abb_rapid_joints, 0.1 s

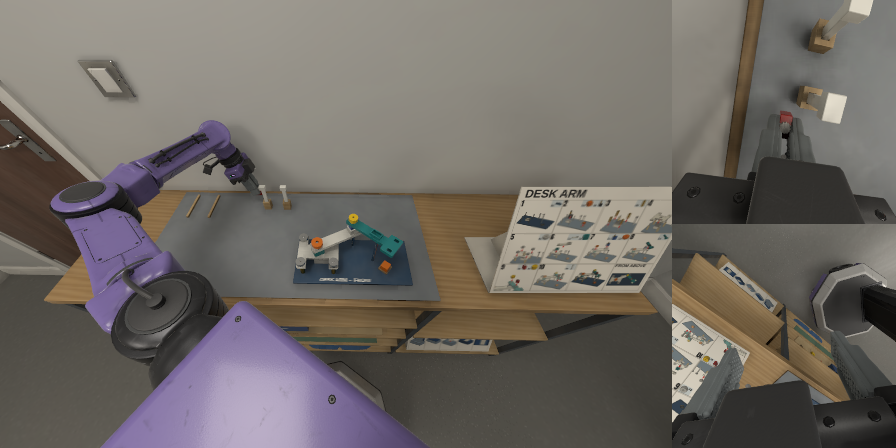R joints 160 73 46 116 68 131 -93, 391 -335 301, 0 0 -100, -99 10 0, 94. L joints 84 90 87 74 -44 -92 -48, 444 604 71, 16 -25 -96, -83 -55 0, 11. Torso joints 708. Base. Head 34 52. Camera 113 42 618, 52 34 -78, 56 -83 0
T_ROB_R: MoveAbsJ [160.2,73.1,45.8,116.4,68.1,131.4,-92.8], vmax, fine, tool0;
T_ROB_R: g_MoveTo 94.0;
T_ROB_L: MoveAbsJ [84.1,89.8,87.0,74.1,-43.6,-91.6,-48.3], vmax, fine, tool0;
T_ROB_L: g_MoveTo 10.8;
Set_torso [708.5];
Set_base [0.0,0.0,0.0];
Set_head [33.8,51.6];

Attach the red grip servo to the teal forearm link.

T_ROB_L: MoveAbsJ [85.8,89.8,88.3,75.4,-46.0,-95.8,-43.7], vmax, fine, tool0;
T_ROB_L: g_MoveTo 0.1;
